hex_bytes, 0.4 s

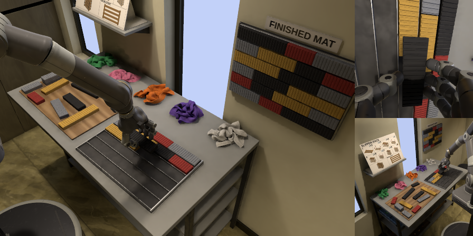R -147 860 841, 17 96 20, 64 -27 72, 38, tips 0 -31 175, 30 30 178, 0 30 178, -30 30 178. Base. Camera 955, 0 66 75, 100 -1 0

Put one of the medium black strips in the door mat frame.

59A7B98F47A88037F8D81800800800800800800800800800800800800800800800
